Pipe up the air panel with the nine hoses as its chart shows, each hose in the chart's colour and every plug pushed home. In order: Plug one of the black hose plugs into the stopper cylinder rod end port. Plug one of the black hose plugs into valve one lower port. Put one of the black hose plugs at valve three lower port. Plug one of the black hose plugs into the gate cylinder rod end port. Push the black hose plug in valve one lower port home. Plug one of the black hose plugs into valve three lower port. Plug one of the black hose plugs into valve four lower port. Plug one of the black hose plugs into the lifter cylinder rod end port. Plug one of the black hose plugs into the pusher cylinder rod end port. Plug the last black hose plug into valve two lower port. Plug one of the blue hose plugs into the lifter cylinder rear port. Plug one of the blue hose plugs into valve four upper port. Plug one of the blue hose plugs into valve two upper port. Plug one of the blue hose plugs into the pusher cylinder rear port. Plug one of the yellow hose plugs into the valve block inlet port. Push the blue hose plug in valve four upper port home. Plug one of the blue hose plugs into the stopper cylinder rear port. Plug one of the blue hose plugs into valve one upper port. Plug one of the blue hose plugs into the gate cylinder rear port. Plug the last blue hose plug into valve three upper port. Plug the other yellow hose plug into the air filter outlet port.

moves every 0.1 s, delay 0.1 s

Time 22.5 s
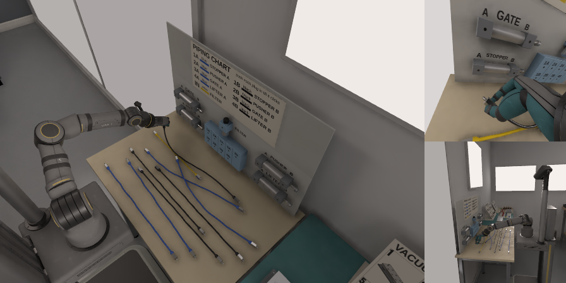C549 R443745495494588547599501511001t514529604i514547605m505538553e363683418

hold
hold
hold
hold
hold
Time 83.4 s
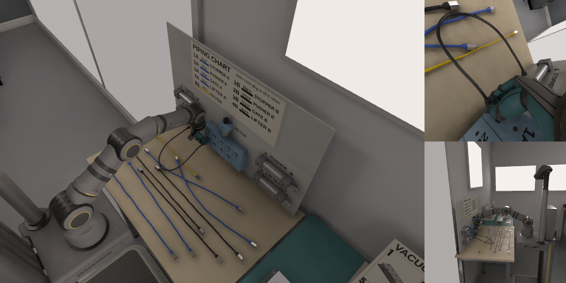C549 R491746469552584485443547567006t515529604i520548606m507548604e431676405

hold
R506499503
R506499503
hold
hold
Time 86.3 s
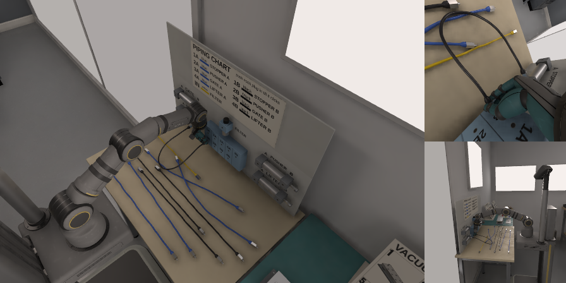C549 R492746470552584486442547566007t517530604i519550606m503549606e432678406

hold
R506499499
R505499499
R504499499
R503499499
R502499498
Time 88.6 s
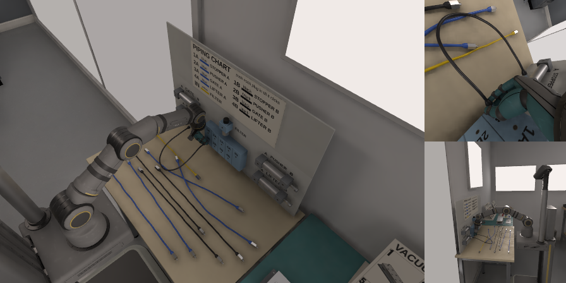C549 R491746468553584486443547567009t513527605i518549606m503550606e431675405

hold
R500499499t501503499i500498499m500498499
R501499500t500501500i501500500m500499500
R500497500t500499500i500501500m500501500
R497495500t500498500i500502500m500502500
R494492499t500498500i500502500m500502500
R491489499t500497500i500503500m500503500
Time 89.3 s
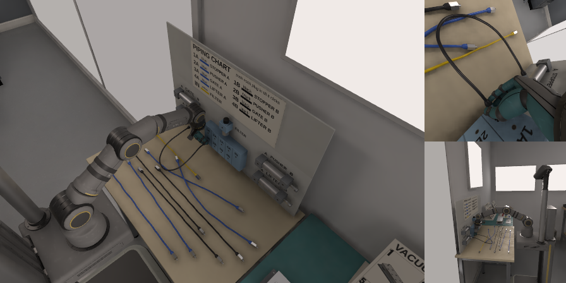C549 R491745468553584486443547567014t513525605i518551606m503552606e430674405

R490487499t500496500i500506500m500505500
R490488499t500497499i500505499
R493491499t500499499m500502499
hold
hold
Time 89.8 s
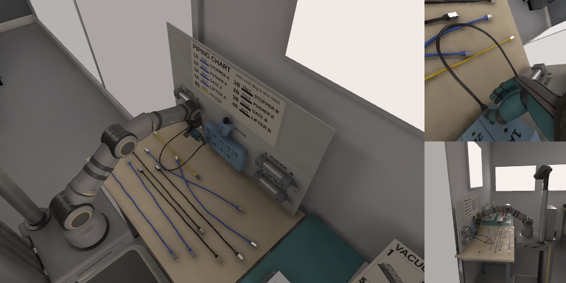C549 R487741468553584486443547567022t513522604i518556605m503556605e428670404

R499499500
hold
hold
R499497496501502500500
R497495492502504500500e493489497
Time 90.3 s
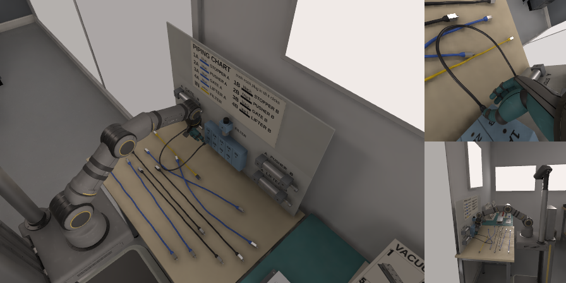C549 R487741468553584486443547567021t513522604i518557605m503556605e428670403

R494490485503507500500
R491486478504511500500t500499500i500501500m500501500
R488481469505515500500
R486478462507518500500m500502500
R486479459507520500500
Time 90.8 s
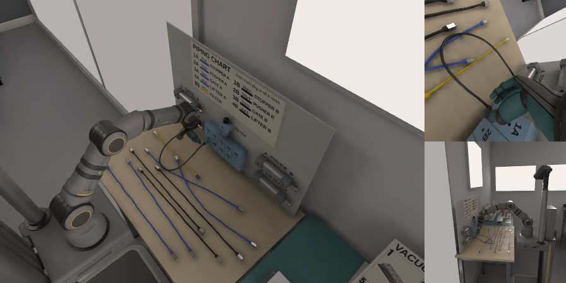C549 R483735459551585483454543578023t513522604i518558605m503557605e421658396

R489483458508520500500
R494490458507521500500
R499497458508521500500
R501502458508521500500
R504505457508521500500
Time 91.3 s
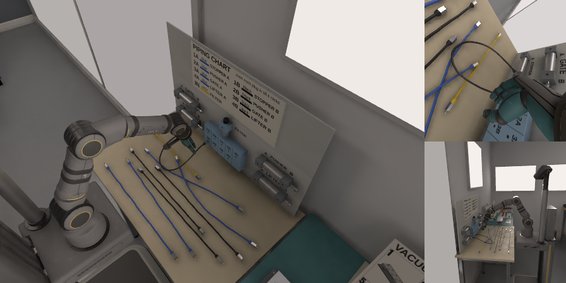C549 R481731444546586479477534591024t513522604i518558605m503558605e413650386

R505507457508522500500
R506508457508522500500
R506508457508522500500
R506508457508522500500
R505508458508522500500
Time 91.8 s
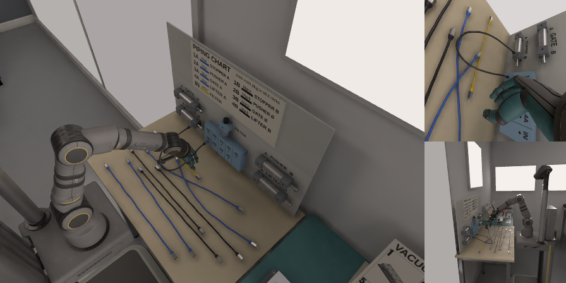C549 R483734425538589476508522597024t513522604i518558605m503558605e408645376

R505508458508522500500
R506508458508522500500
R506508457507521500500
R506509456507522500500
R506508455508522500500
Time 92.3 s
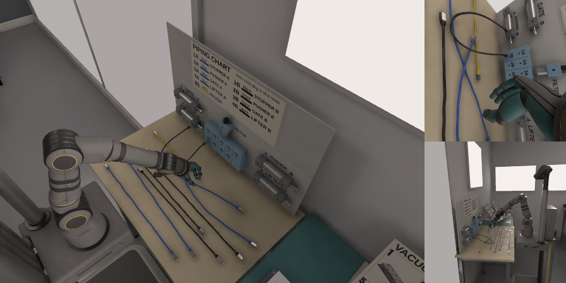C549 R484737410532592476534512593024t513522604i518558605m503558605e406644372

R506508455508522499500
R506508456508522499500
R505508457508521500500
R506509458507521500500
R506511460507519500500
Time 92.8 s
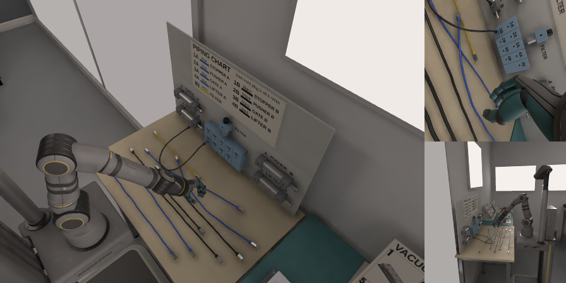C549 R487741392525594478561502580024t513522604i518558605m503558605e404643368

R505514463506516500500
R505518466504511500500
R505521469502507500500
R505522474
R505520479500502499500
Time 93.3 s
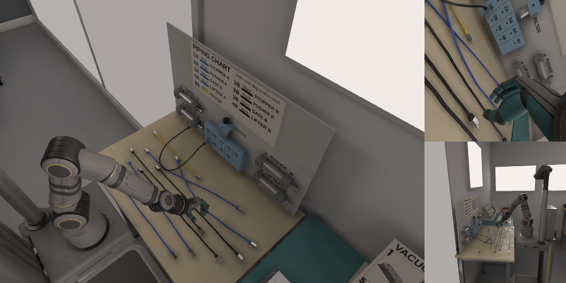C549 R489747378521596480574498567024t513521604i518558605m503558605e408644366

R504516485
R503511489
R502506494
hold
hold
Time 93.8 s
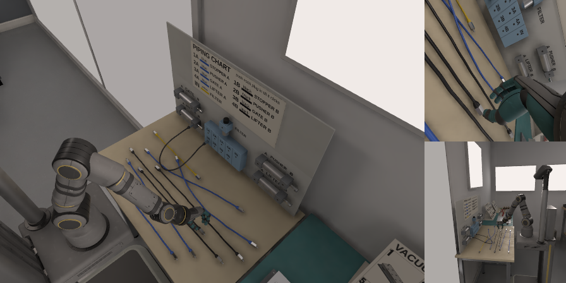C549 R490753373522596480575497567024t513521604i518558605m503558605e414646367

hold
R501503501t500499500
R501506501t500503500i499497500m501499500
R502510501500501500500t500501500i500499500m500498500
R503513501t500503500i500498500m500499500
R502514501t500500501i500501500m500499500
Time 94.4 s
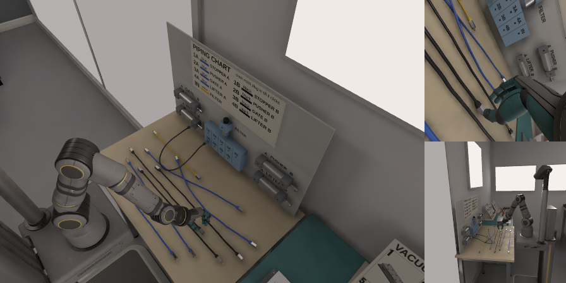C549 R490755373522596480575497566021t513523604i518556605m503557605e417647368

R502513501500501500500i500501500
R501512500i500501500
R500510500
R500508500i500499500e507504508
R500506501
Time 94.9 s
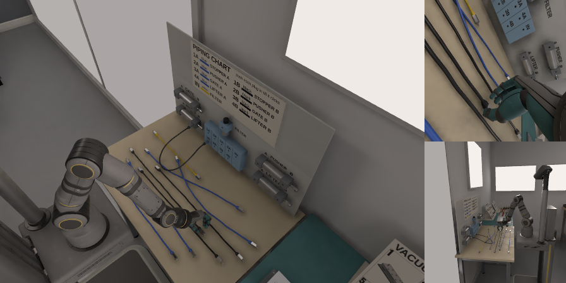C549 R491759373521596480576497565021t513523605i518557605m503557605e421649369

hold
hold
Rt500500499
Rt500504499i500498500m500498500
Rt500506500i500495500m500496500
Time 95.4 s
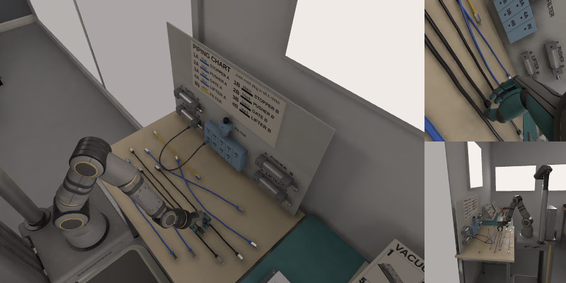C549 R490761373521596480576497565021t512523605i518556605m503557605e422650371

Rt500504500m500496500
Rt500504500i500495500m500495500
Rt500501500i500494500m500495500
Ri500499500m500495500
Rt501503499i500497499m500500499
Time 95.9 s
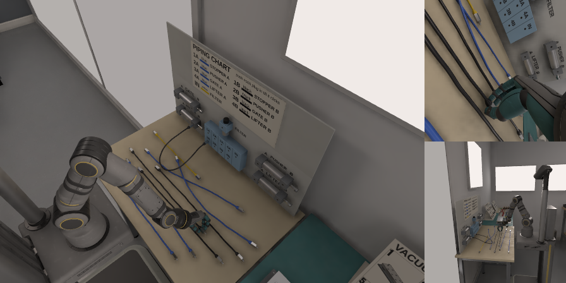C549 R491761374522596480576497565012t512527605i518552606m503551605e422650371

Rt501509498i500495498m500500499
hold
Rm500498500
Ri499494498
Rt501506498m500498499
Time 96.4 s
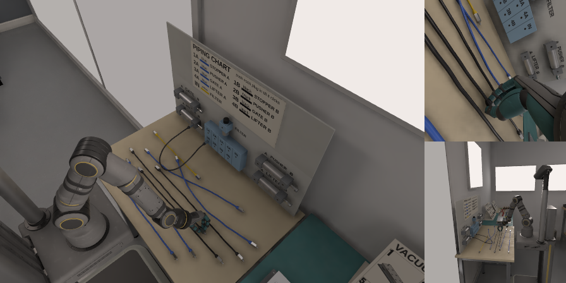C549 R490761373522596480576497565010t512529605i518551606m503551605e422650371

hold
hold
R501499500t501507498
R501498499t501508497e499500504
R501496499t501509497i500494498m500498499
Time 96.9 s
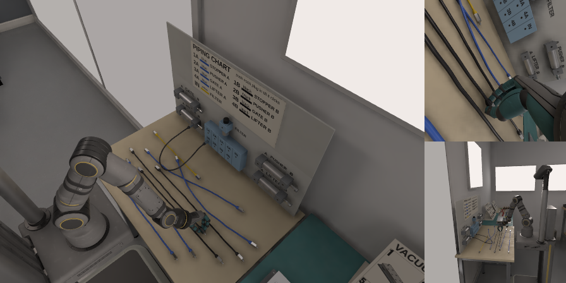C549 R490761373521596480576497565010t512528604i517551605m503550605e422650371

R500494500t501510497i500493498
R500491502t501508498i500493498m500497500
R501489504t501505499m500498500
R502486507t501500500i500498499m500500501
R502483511t501501500i500499500m501500500
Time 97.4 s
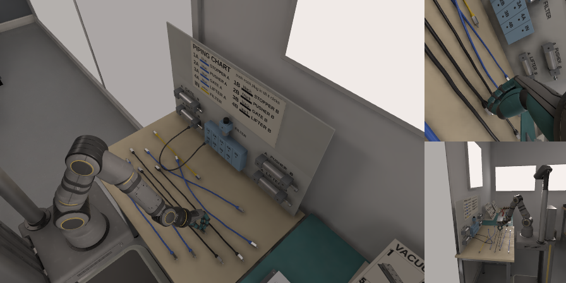C549 R490758374521596480576497565000t513536602i518545604m503548604e420649372

R502481513t501502500i500498500m500499500
R502481513t500499502i500499502m500496501
R502484511t499499502i500498501m500497501
R501489508t500501501i500496500m500496500
R501493505t500503499i500496499m500498499
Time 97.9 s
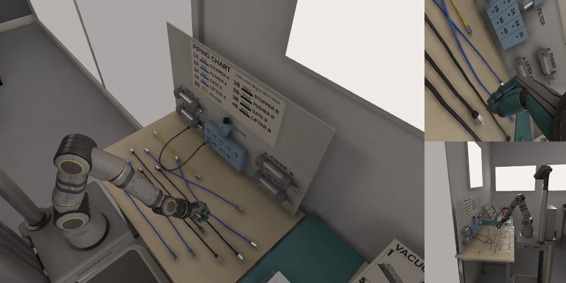C549 R491751379522596480576497565000t513534604i518544606m504545605e414646370

Rt502514495i499490496m500495498
Rt503523489i498484492m500493496
Rt504525487i498482491m501492496
hold
Rt504520489m501494497
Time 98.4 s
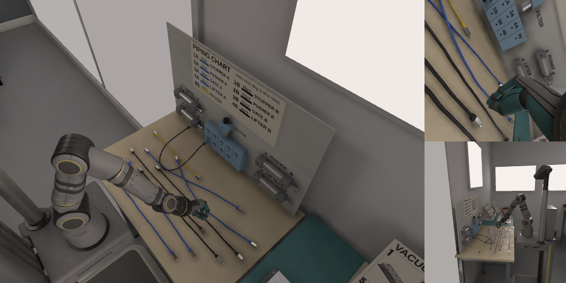C549 R491750379522596480576497565000t511540602i518541605m504542604e412645370

Ri498484492
R500503498501499500500t503511494i499491495m500498498
R500507495502498499500t502495500i500505499m500507500
R500512490503497497500t501484502i500511500m499512501
R500516486504496496500t501483502i499514501m499513501
R500518485504496495500m499509501
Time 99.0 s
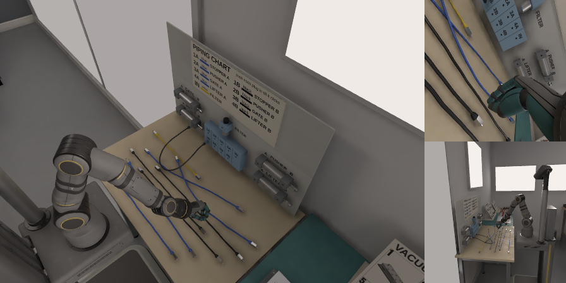C549 R491751378523596482574495567000t512536602i518546604m504547604e414646370

R500518487504497496500
R500516491i500502500
R500514495
R501512497
R501511499
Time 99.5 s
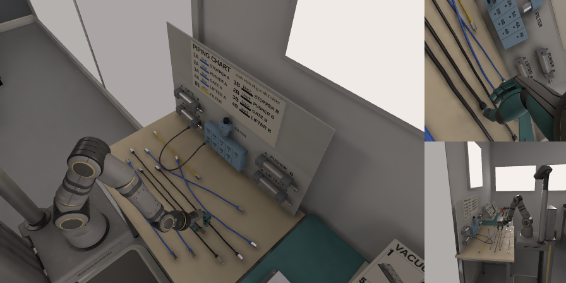C549 R491758374528595487571488569021t513523604i518556606m503556605e422649371

R501510500
R500507501
hold
Rt501504500i500495500m500495500
R501504500t501504501
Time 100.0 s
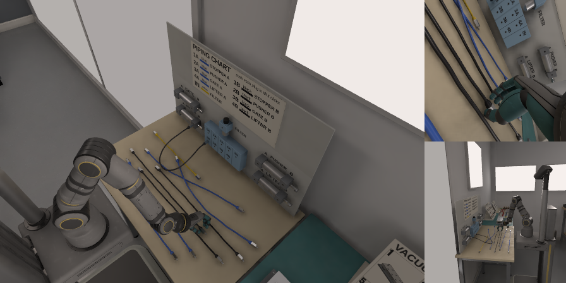C549 R491761374528595487571488569020t511523604i518556605m503556605e424651372

Ri500494500m500495500
Rt501504500i500494500m500495500
Rt501506500i500494500m500495500
Rm500495500
Rt502503500i500497499m500500499
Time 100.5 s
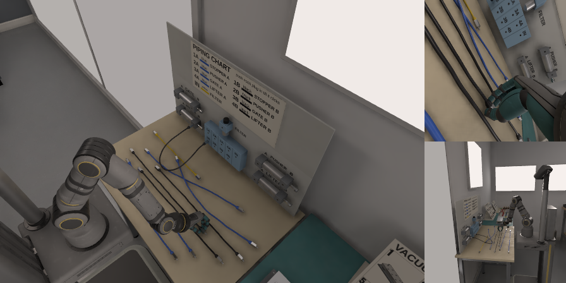C549 R491761374528595487571488569011t511525605i518549606m503549606e424651372

Rt502507498i499495498m500499499
Rt503511496i499493497m500498498
hold
Rt503512497i500492498m500496499
hold
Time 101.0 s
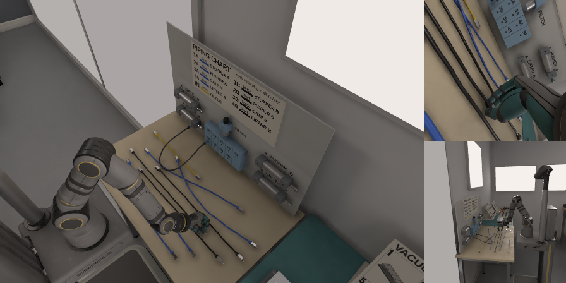C549 R491761374528595487571488569009t511526604i518548606m503548605e424651372

Rm500497499
R501503500
R501502500
R501500500
R501497500
R501493501
R501488504
R501484508
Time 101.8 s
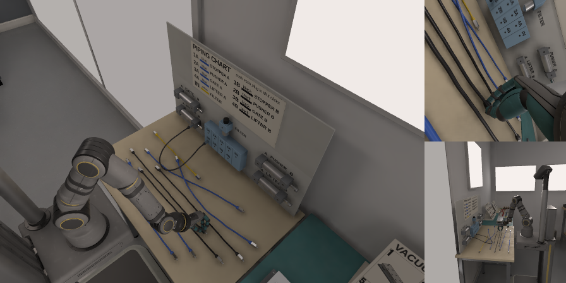C549 R491760374528595487571488569004t512529604i518546606m503547604e423651371

R502481511t501503499m500499500
R502481512i499499499
R502484511t501501500i499498499
R501489508t500500502i500499501m500498502
Rm500497501
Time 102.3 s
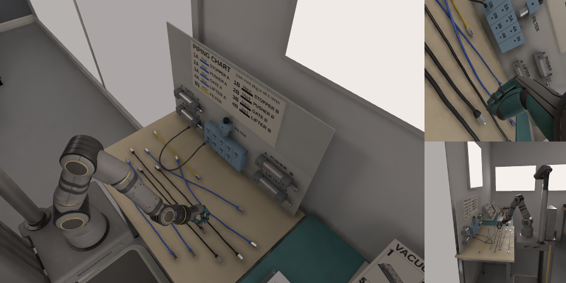C549 R492753378528595487571488569000t513534603i517543604m503545604e417647370

Rt500502501m500497501
Rt500502500m500499500
Rt501506498i499495498m500498499
Rt501510496i499493497m501496498
Rt501511496i499493497
R501500499t502508497i500495498m500499499
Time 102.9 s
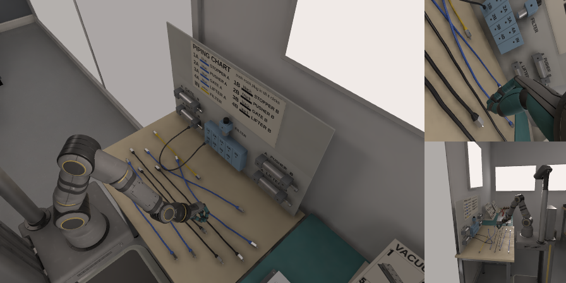C549 R492752379528595487571488569000t512535604i517542605m504541605e416647370

R501501498501499502500t501499499i500503500m500506500
R502501497501499504500t501490500i500511500m500512501
R502503496502498507500t501487501i501514500m500510501
R502504494502498510500i500511500m500510501
R502505493503498512500
